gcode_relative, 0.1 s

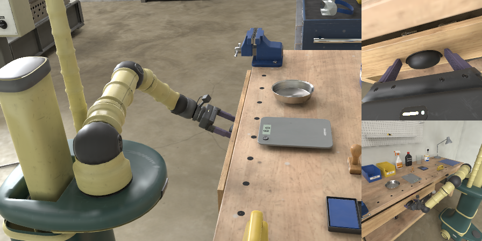R 302 600 56, 92 0 -40, 0 -100 0, 110. Camera 505 -807 894, -24 84 -49, 97 23 -8

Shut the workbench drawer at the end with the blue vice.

G91 G1 X13.2 Y0.2 Z-0.5 A0.3 B-1.0 C0.0 S110.0
